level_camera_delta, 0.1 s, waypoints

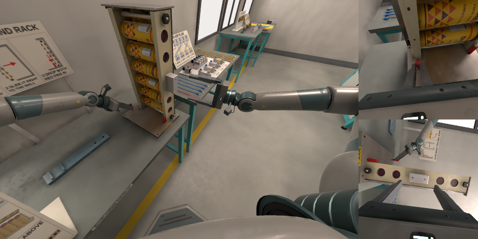R 59 327 515, -91 0 42, 0 -100 0, 110. L -333 535 611, 40 71 58, 83 -1 -56, 14. Base. Camera 623, 0 73 68, 100 0 0

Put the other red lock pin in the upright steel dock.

R500500500500499499500 L521506531500499500493 B500500500
